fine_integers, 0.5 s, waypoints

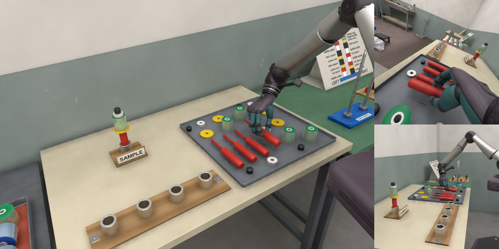R 457 189 51, -35 5 -94, -32 93 17, 22, tips 15 28 124, 24 65 125, 7 65 125, -10 40 60, -21 40 54. Base. Camera -308 597 628, 83 -14 -53, -21 -97 -7
45718,18893,5078,4920,-27551,-1654,2201,1488,2798,12412,2409,6480,12497,668,6516,12490,-985,3966,5980,-2125,3983,5405,0,0,0

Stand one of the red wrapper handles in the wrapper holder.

40999,29869,11152,5893,-30024,-1977,715,1726,5131,11629,2239,5352,12121,602,5429,12087,-985,4066,5680,-2125,4083,5205,-1,2,0
